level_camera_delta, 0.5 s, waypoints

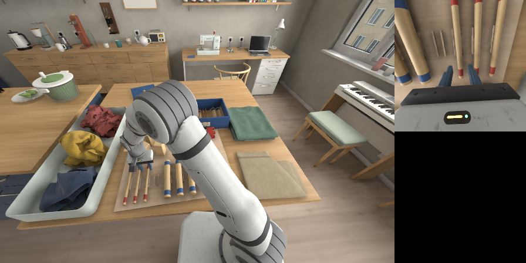R -264 654 372, 1 100 0, -99 1 -15, 36. Base. Head 3 46. Camera 1542, 0 72 70, 100 0 0

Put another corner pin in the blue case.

R500524500500500500465 B500500500 E500500
